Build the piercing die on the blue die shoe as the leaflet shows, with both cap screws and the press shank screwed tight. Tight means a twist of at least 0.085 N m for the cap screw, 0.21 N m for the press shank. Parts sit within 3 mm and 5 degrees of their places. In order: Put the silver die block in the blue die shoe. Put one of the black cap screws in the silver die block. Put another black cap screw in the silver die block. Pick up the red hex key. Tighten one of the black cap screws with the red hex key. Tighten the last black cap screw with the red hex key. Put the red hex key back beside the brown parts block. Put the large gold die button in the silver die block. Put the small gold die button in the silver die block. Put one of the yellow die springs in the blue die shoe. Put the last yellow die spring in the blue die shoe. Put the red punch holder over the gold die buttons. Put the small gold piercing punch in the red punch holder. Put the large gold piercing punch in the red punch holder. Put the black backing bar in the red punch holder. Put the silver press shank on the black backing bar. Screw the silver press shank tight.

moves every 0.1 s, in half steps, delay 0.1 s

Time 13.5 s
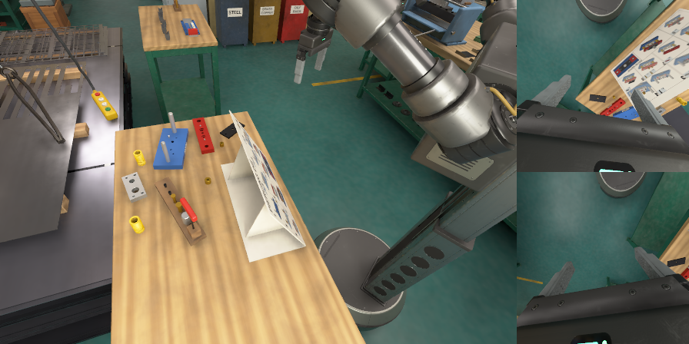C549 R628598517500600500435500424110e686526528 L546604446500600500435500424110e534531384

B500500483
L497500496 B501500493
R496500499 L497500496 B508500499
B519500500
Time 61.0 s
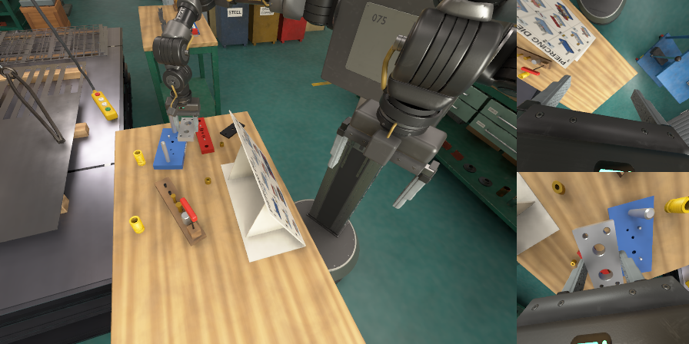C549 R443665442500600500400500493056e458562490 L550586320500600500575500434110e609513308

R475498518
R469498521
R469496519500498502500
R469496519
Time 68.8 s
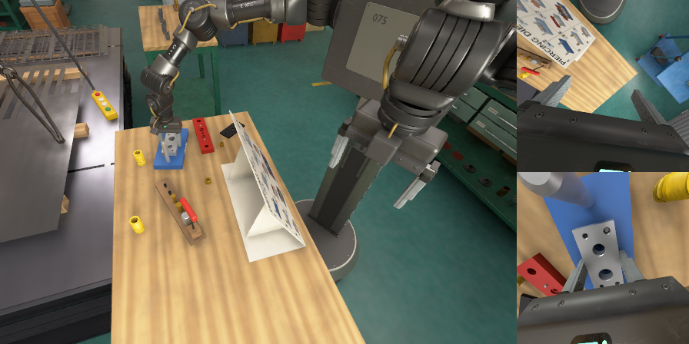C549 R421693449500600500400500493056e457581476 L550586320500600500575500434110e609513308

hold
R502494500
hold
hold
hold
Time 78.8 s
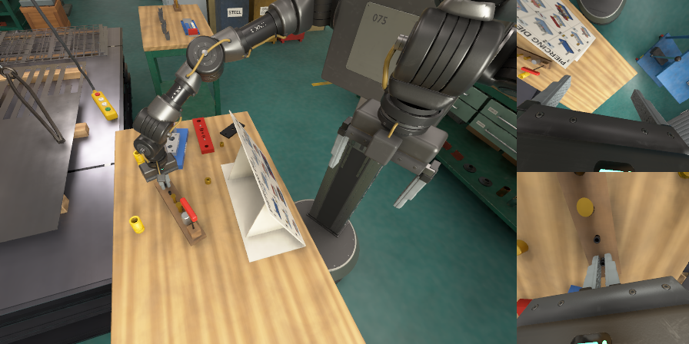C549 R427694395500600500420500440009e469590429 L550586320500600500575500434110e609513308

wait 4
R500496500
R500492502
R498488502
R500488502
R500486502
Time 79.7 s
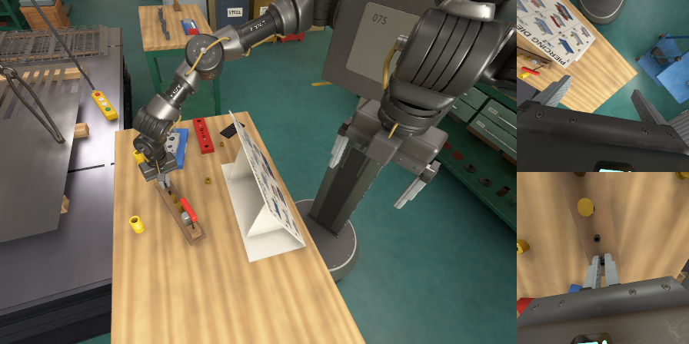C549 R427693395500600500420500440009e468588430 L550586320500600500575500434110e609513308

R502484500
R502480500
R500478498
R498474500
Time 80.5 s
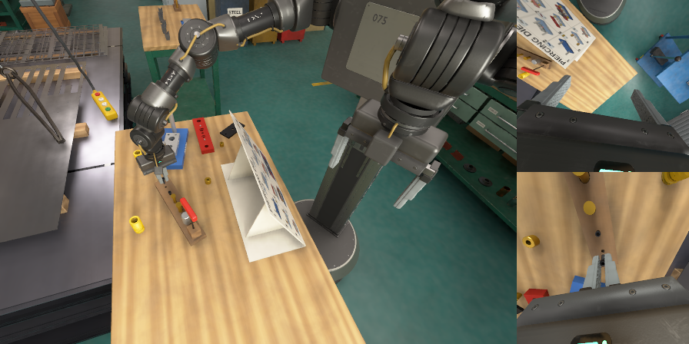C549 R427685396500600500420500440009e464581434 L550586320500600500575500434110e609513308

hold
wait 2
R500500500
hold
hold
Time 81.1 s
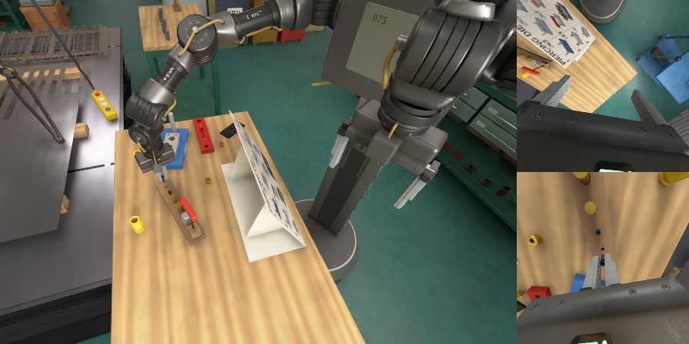C549 R427683396500600500420500440009e463579434 L550586320500600500575500434110e609513308

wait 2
R501486506502502500500
R500472512502506500500
R499450520500510500500
R500438526500514500500
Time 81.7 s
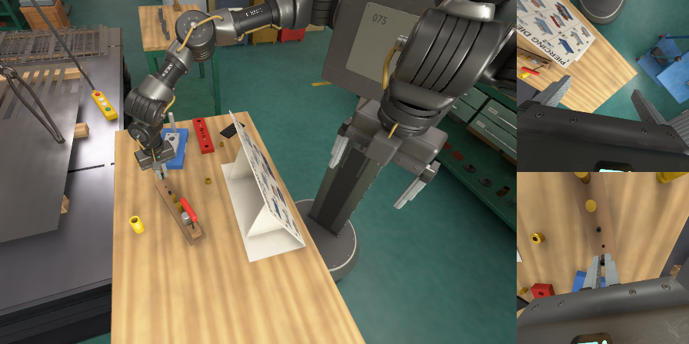C549 R427680397500600500419500442009e462578435 L550586320500600500575500434110e609513308

R501430528500516500500
R501432530500516498500
R500444538500518498500
R500458551500522500500
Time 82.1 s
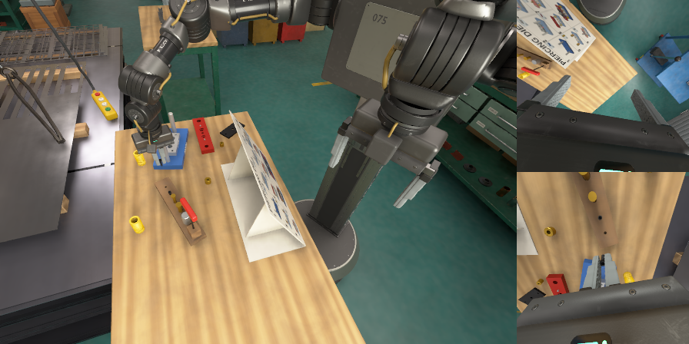C549 R427667402500600500413500450009e458568445 L550586321500600500575500434110e609513308

R498476563502528500500
R496488572502530500500
R494492574500532498500
R494494576500532500500
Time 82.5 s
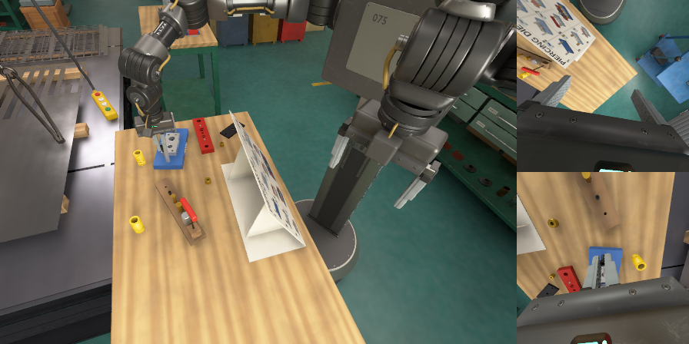C549 R426663415500600501406500467009e455564458 L550586320500600500575500434110e609513308

R496494576500530500500
R496498576500530500500
R497510569500524500500
R496530561500516500500
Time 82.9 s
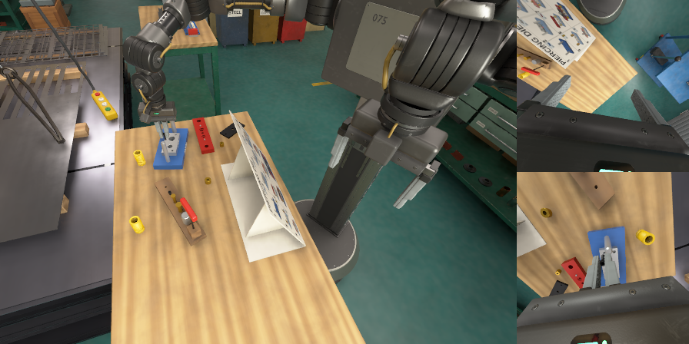C549 R425662429500600500401500487009e455563472 L550586320500600500575500434110e609513308

R497550545
R498564527500504500500e502526502
R500570510
R500568502
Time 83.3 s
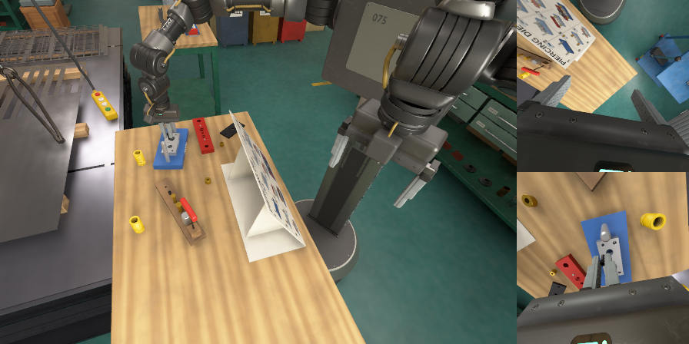C549 R425672437500600500400500493009e456567478 L550585321500600500575500434110e610513308

R500558500
R500544500
R500524500
hold
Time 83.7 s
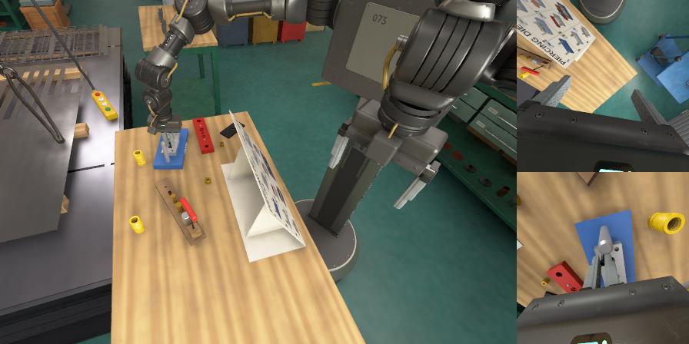C549 R425682437500600500400500493009e456574474 L550586320500600500575500434110e610513308

hold
hold
hold
hold
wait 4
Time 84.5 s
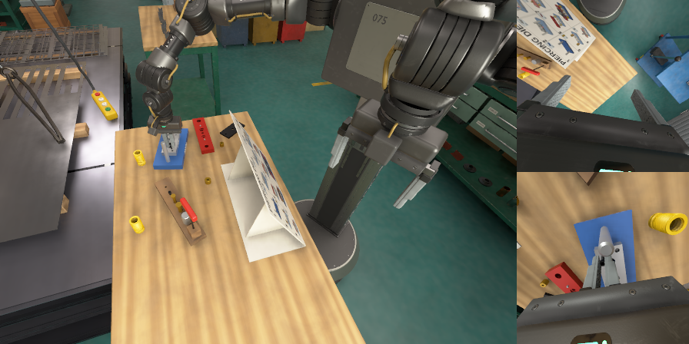C549 R425683437500600500400500493009e456574473 L550586320500600500575500434110e609513308

R500500500
R502502500
R502504500
R502506500
R500504500
R500504500
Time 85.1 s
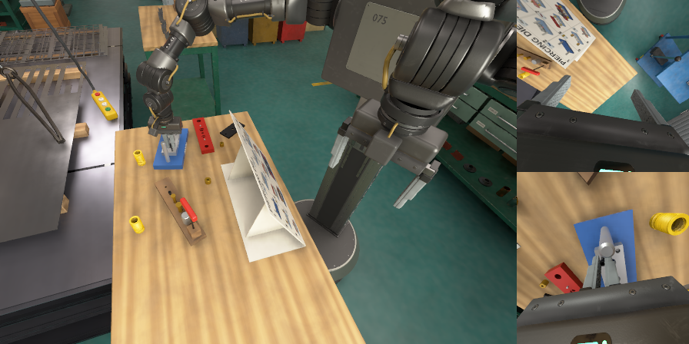C549 R425684437500600500400500493009e456575473 L550586320500600500575500434110e609513308

hold
R500504500
R500504498
hold
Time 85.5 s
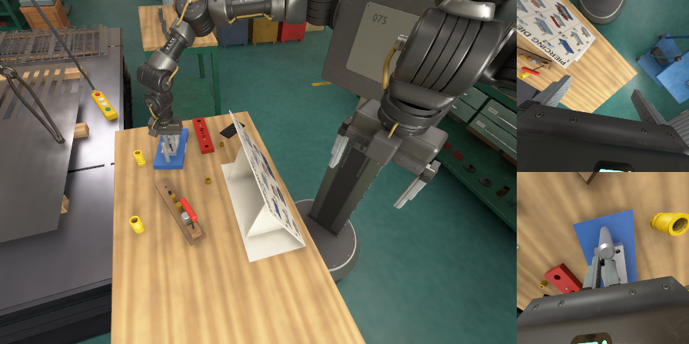C549 R425685437500600500400500493009e456575473 L550586320500600500575500434110e609513308

R500504500
hold
R502504502
R502504500
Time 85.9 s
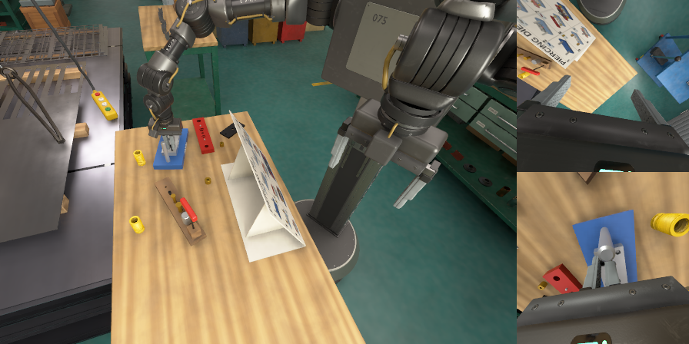C549 R425685437500600500400500493009e456576472 L550586320500600500575500434110e609513308

R502504500
R500504500
R500504500
R502504500
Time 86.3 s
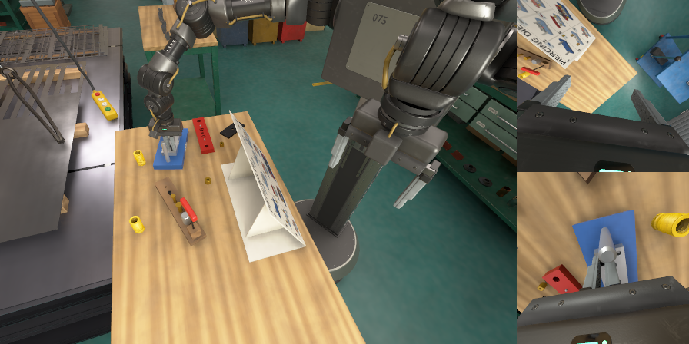C549 R425686437500600500400500493009e456577472 L550586320500600500575500434110e609513308

R502504500
hold
R500502500
R500502498
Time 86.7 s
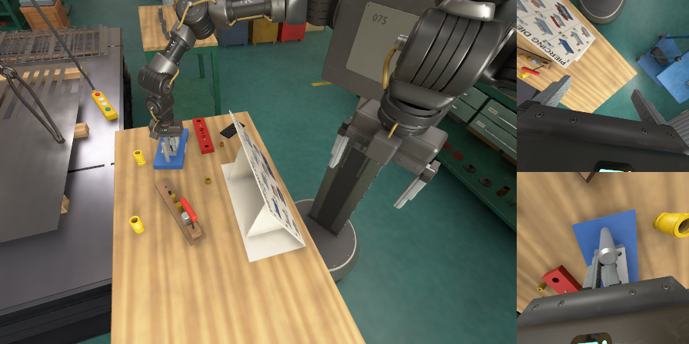C549 R425687437500600500400500493009e457577472 L550586320500600500575500434110e609513308

R500504500
R500504500
hold
R500502500
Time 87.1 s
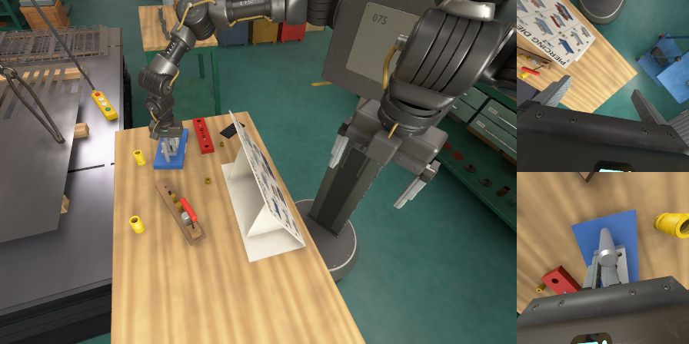C549 R425688437500600500400500493009e457578472 L550586320500600500575500434110e609513308

R500502500
hold
R500502500
R500504500
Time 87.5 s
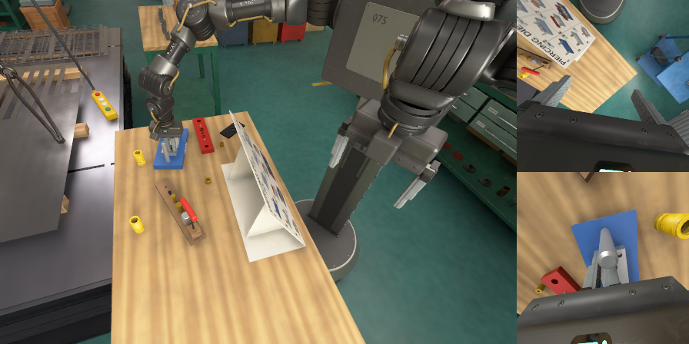C549 R425688437500600500400500493009e457578471 L550586320500600500575500434110e609513308

hold
hold
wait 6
R500498500500500500515
hold
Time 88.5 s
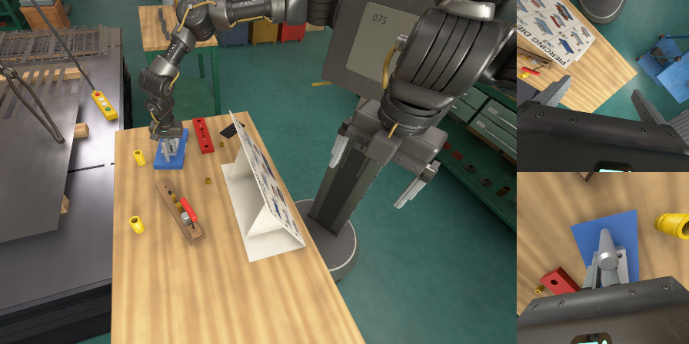C549 R425689437500600500400500493009e457578471 L550586320500600500575500434110e609513308

hold
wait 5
R500498500
R500492500
R500484500
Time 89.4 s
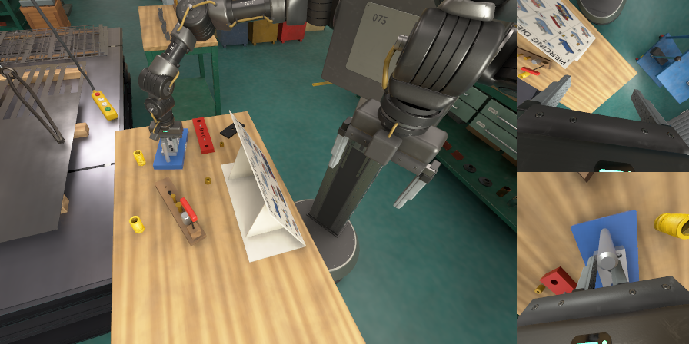C549 R425688437500600500400500493024e457578471 L550586320500600500575500434110e609513308

R500474500
R500468500
R502460502
R502452500
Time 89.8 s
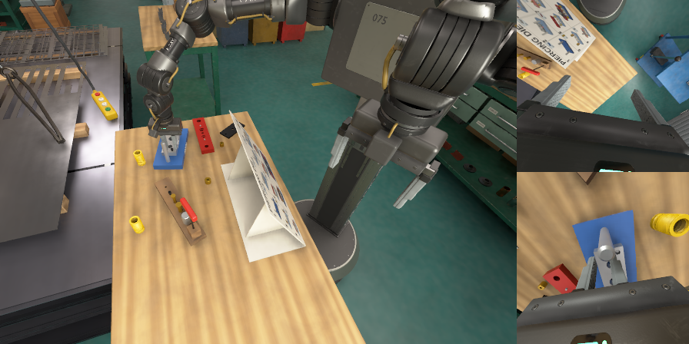C549 R425684437500600500400500493024e456575473 L550586320500600500575500434110e609513308

R502446500
R500444498
R500448500
R500454500
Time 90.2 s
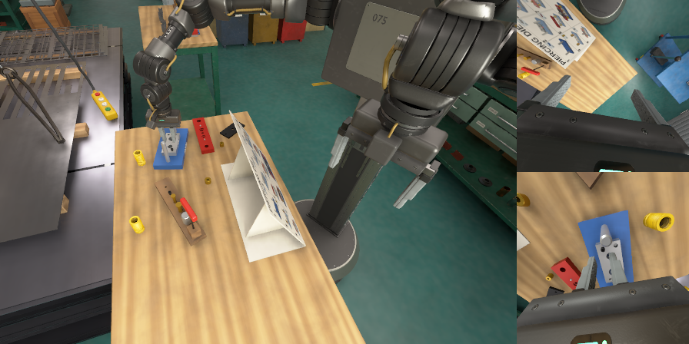C549 R425674437500600500400500493024e456570477 L550586320500600500575500434110e609513308

R500462500
R498474500
R500486500
R500496500
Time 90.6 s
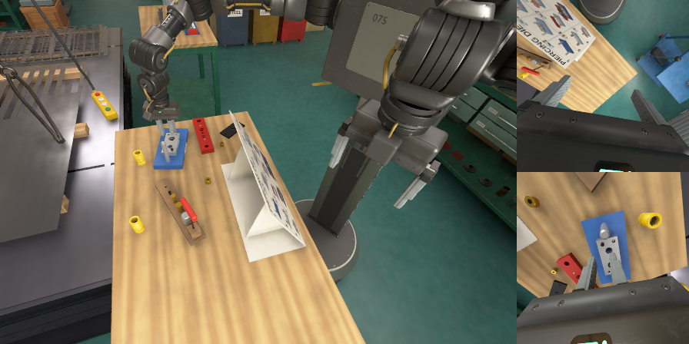C549 R425667437500600500400500493024e456566479 L550586320500600500575500434110e609513308

hold
hold
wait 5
R504500487500494500500
R505498471500488500504
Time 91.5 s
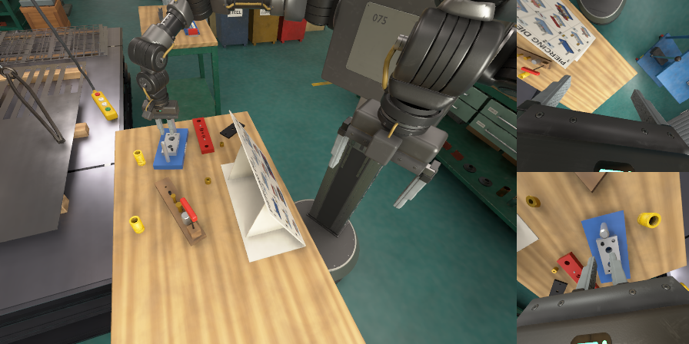C549 R425666437500600500400500493024e456565479 L550586320500600500575500434110e609513308

R510498448500480500500
R513498433500476500500
R516500426500472500500
R514500427500472500500
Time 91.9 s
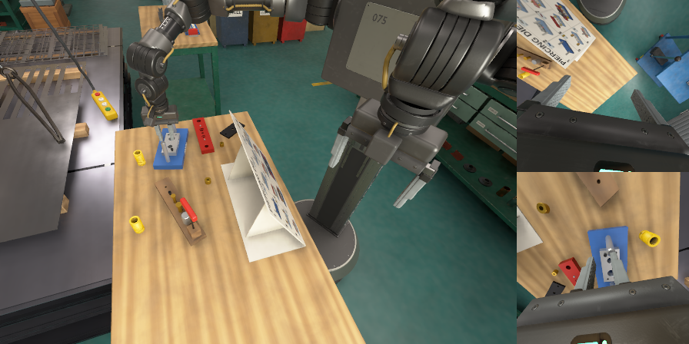C549 R427666427500600500402500479028e455565472 L550586321500600500575500434110e609513308

R512502427500472500500
R514506427500474500500
R513516429500476500500
R513524431500480500503
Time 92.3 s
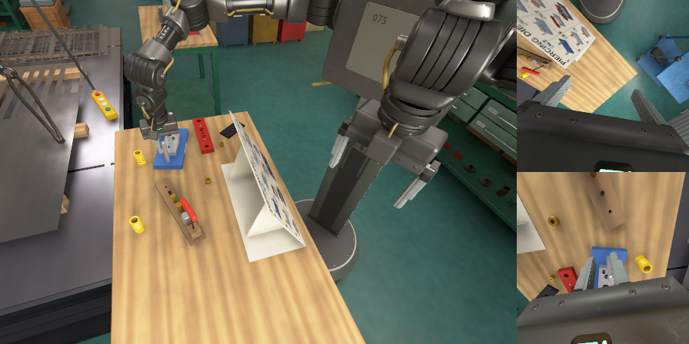C549 R429667413500600500408500462028e455566460 L550586321500600500575500434110e609513308

R509528434500482500500
R510528436500482500500
R511526433498482500497
R513528433498482500500
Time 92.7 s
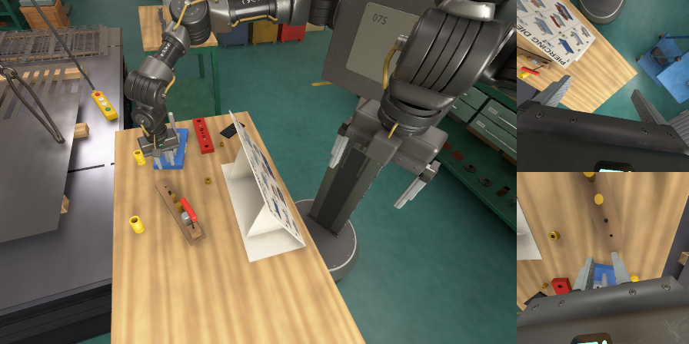C549 R431672400500600501413501450031e458570446 L550586320500600500575500434110e609513308

R514530435500482500500
R511534441500484502500
R508548460500490502500
R503562483
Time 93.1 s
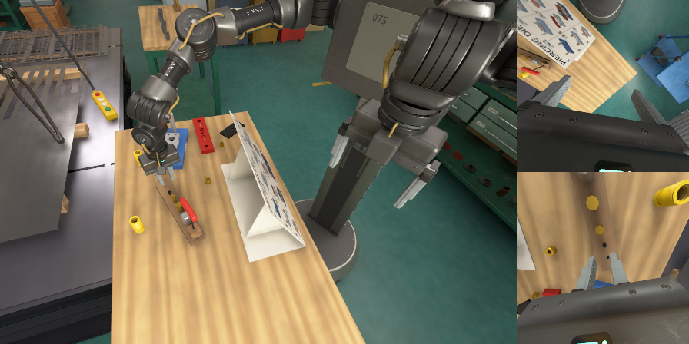C549 R433679388500600500419500441025e463575432 L550586320500600500575500434110e609513308

R500560500
R498546502
R498524502
hold
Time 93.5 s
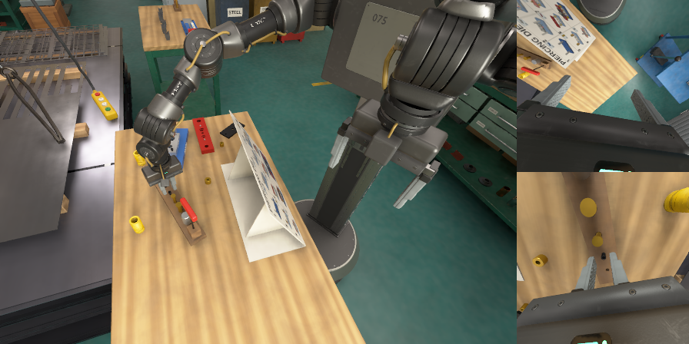C549 R433689387500600500420500440025e468584426 L550586320500600500575500434110e609513308

hold
hold
hold
hold
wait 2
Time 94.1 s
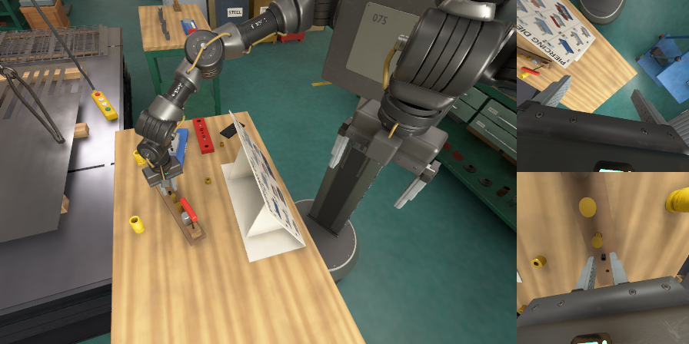C549 R433689387500600500420500440025e469585426 L550586320500600500575500434110e609513308

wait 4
R498506502500500500496
R498514502
R498520502
R500520500
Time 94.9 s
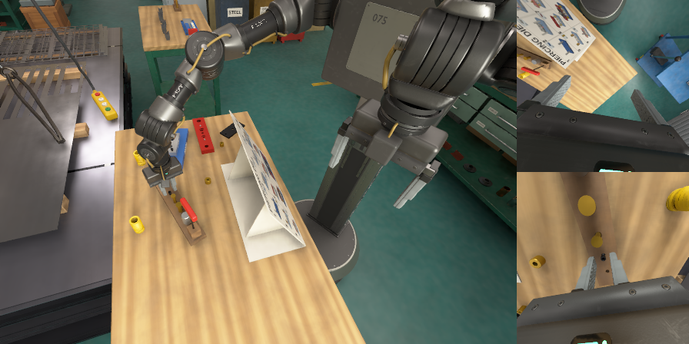C549 R433690387500600500420500440021e469586425 L550586320500600500575500434110e609513308

R500516500
R500512502
hold
R500502500
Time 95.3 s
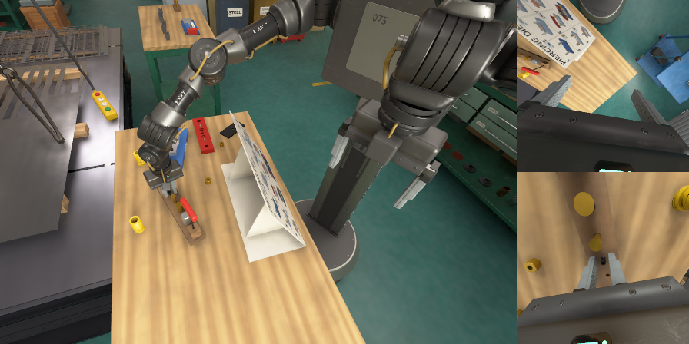C549 R433694388500600500420500440021e471589424 L550586320500600500575500434110e609513308

hold
R500500500500500500478
hold
hold
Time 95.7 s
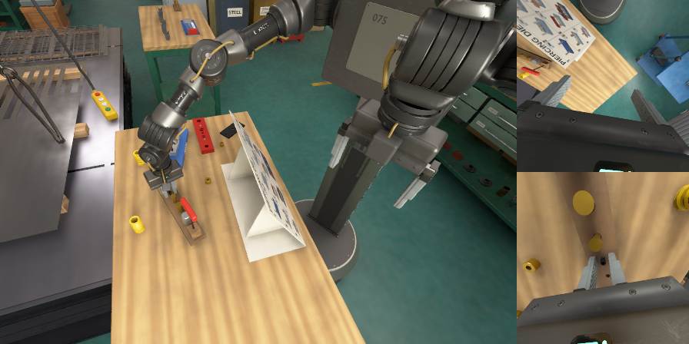C549 R433694388500600500420500440021e471590424 L550586320500600500575500434110e609513308

hold
hold
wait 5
R500496500
R500492500
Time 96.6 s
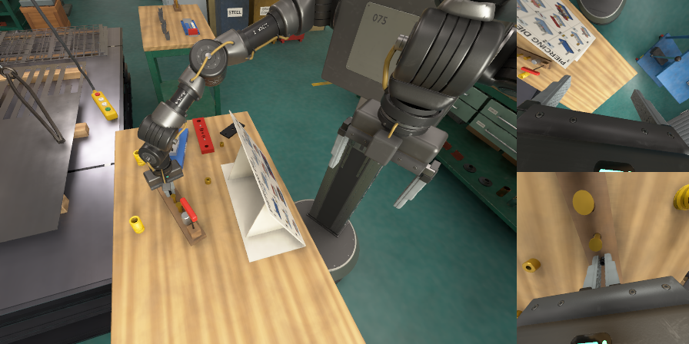C549 R433694388500600500420500440009e471590424 L550586320500600500575500434110e609513308

R500488500
R502488500
R500486502
R500484500
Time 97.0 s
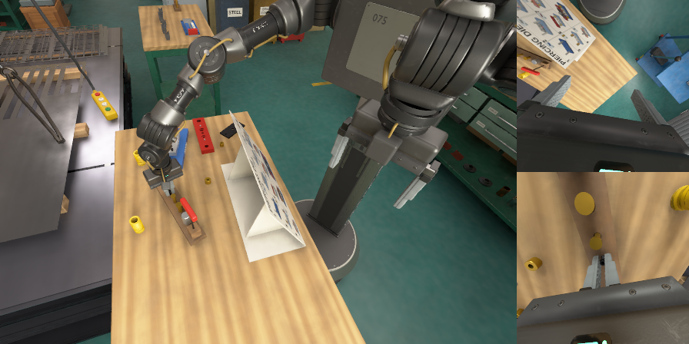C549 R433692388500600500420500440009e470588425 L550586320500600500575500434110e609513308

R500480500
R502476498
R500472500
R500470500
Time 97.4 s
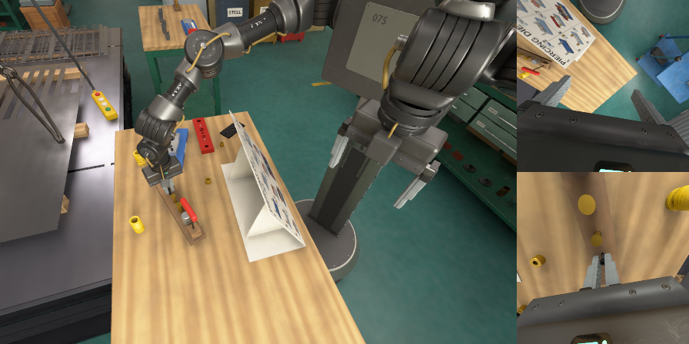C549 R433689387500600500420500440009e468585426 L550586320500600500575500434110e609513308

R500472500
R500476502
hold
hold
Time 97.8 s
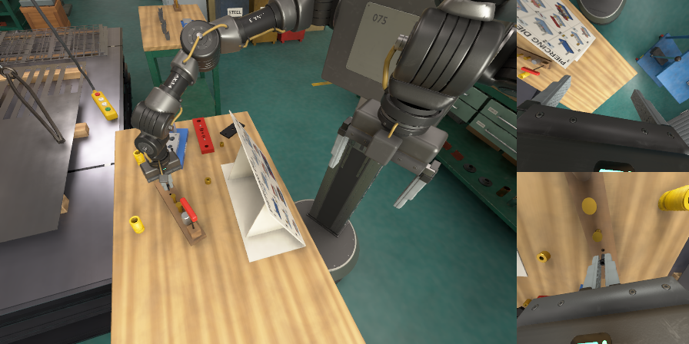C549 R433684387500600500420500440009e466580428 L550586320500600500575500434110e609513308

R502500500
hold
hold
R499488506500502500500
R498474514500504500500
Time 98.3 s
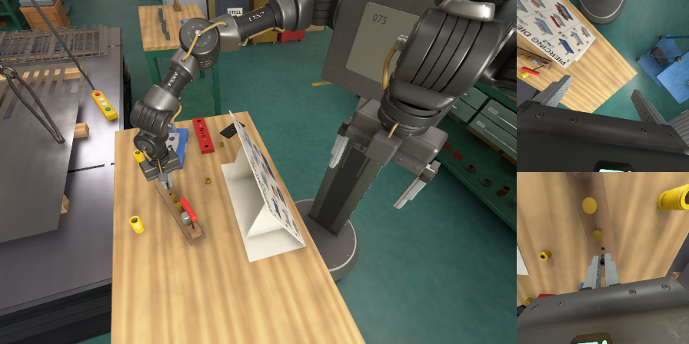C549 R433683388500600500420500440009e466580429 L550586320500600500575500434110e609513308

R498456527498508500500
R498444535498510498500
R499438541500512498500
R499438541500512498500
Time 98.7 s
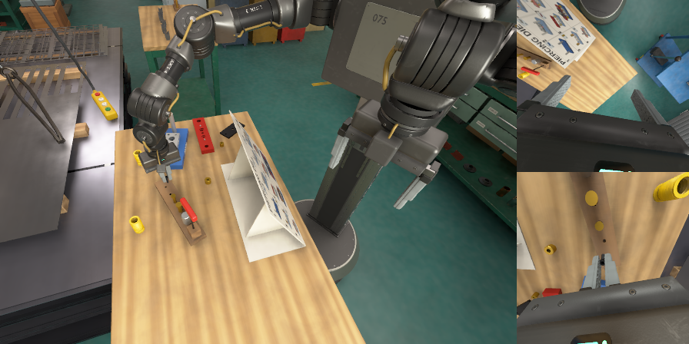C549 R432676392500600500417499444009e461574437 L550586320500600500575500434110e609513308

R499446543502512500500
R498456549502514500500
R495472558500516500500
R491488568500518498500
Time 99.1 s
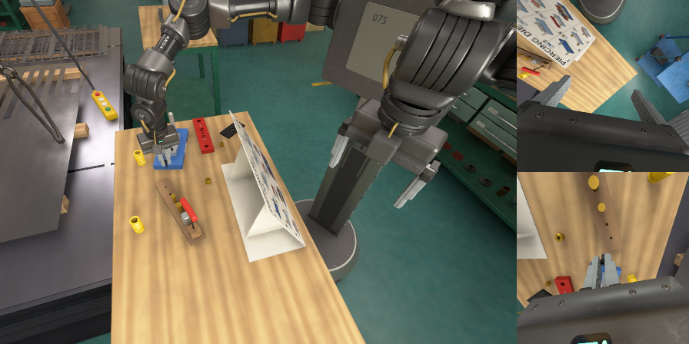C549 R432665400500600500413500451009e457566448 L550586320500600500575500434110e609513308

R490496575500520498500
R488496575500520500500
R490496573500520500500e494488564
R491496568500520500500
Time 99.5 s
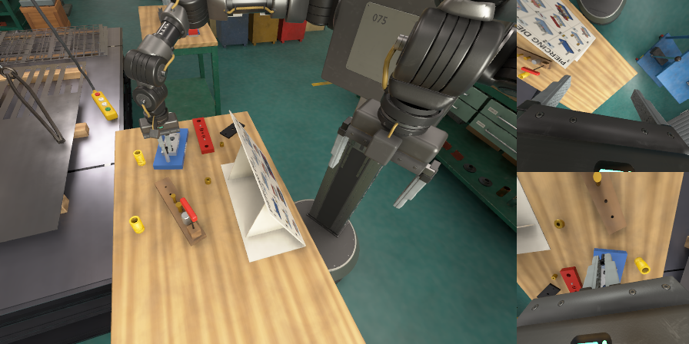C549 R430663414500600500407500463009e455564461 L550586321500600500575500434110e609513308

R491496570500520500500
R492496574502520500500
R492496574502518500500
R490500575500518500500
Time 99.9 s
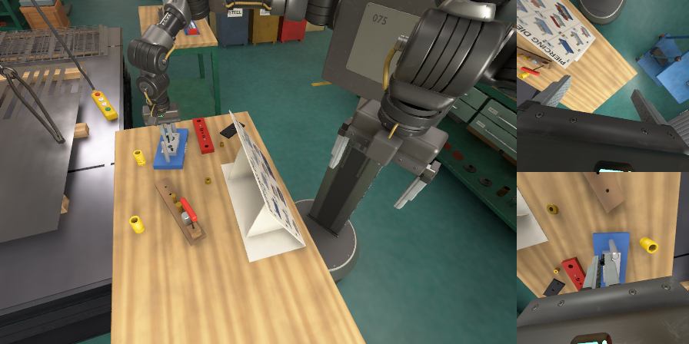C549 R428663427500600500403500475009e455563473 L550586320500600500575500434110e610513308

R489506571500514500500
R490514573500510500500
R489516571500508500500
R487514571500508500500
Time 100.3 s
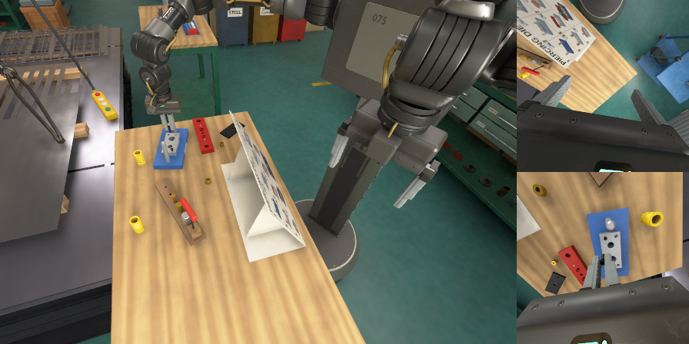C549 R426664441500600500401500485009e456563485 L550586321500600500575500434110e609513308

R485512571500510500500
R487516569500510500500
R491532558
R495548541
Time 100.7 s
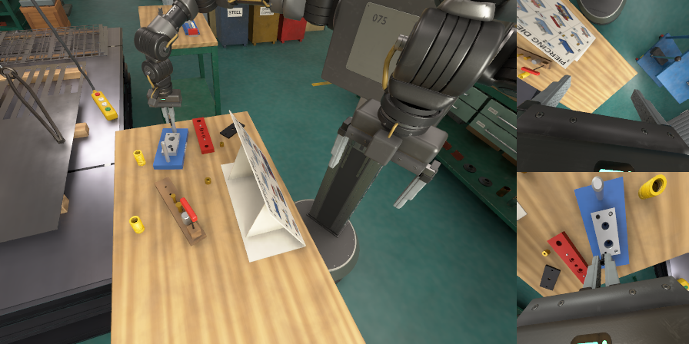C549 R424667455500600500400500491009e458564494 L550586320500600500575500434110e610513308

R496564523
R498568511
R501558504
R500542502
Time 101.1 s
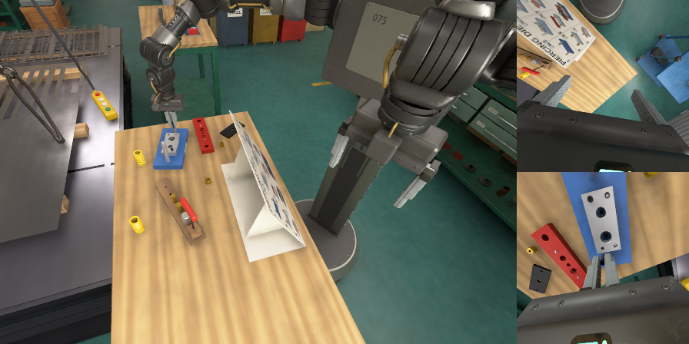C549 R423678461501600500400501492009e459570493 L550586321500600500575500434110e610513308

R500522500
hold
hold
hold
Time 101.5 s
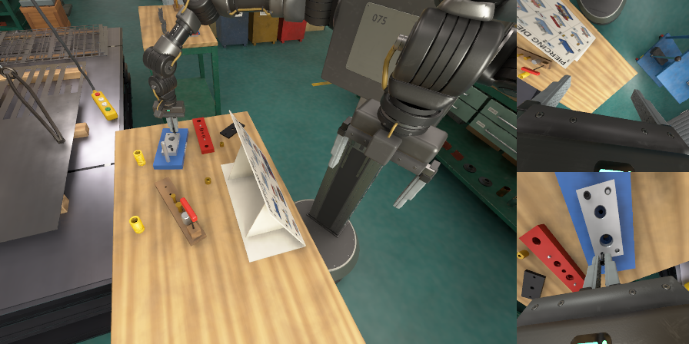C549 R423683461500600500400500492009e459573491 L550586321500600500575500434110e609513308

hold
hold
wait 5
R502502500
R502504498
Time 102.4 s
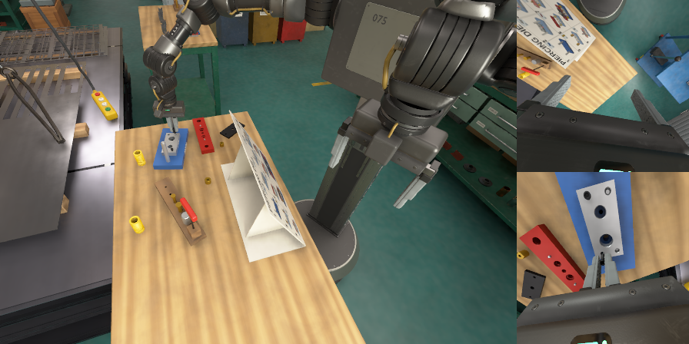C549 R423683461500600500400500492009e459573491 L550586320500600500575500434110e609513308

R502504498
R500504500
R500504500
R502504500
